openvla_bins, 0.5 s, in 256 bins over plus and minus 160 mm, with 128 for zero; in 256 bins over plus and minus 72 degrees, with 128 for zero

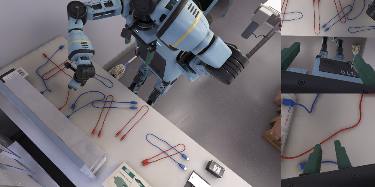R -399 -50 1020, -62 28 73, 26 -81 53, 27. L -11 -160 658, -15 49 86, -63 -72 30, 110. Base. Camera 1008, 15 -49 -86

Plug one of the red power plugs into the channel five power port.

112 60 166 116 165 190 62 128 128 128 128 128 128 255 128 128 128
